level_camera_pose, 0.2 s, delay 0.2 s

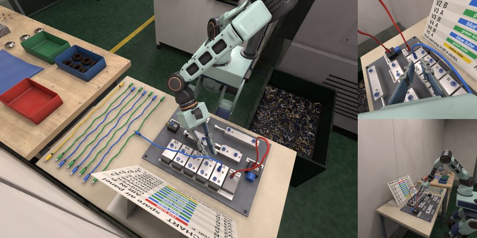R 136 681 331, 43 67 -60, -80 -2 -59, 22. Base. Camera 1651, 3 82 57, 100 -4 0
R534670333543567440420498441022 B500500500

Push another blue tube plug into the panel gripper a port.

R521665338530585458423495436022
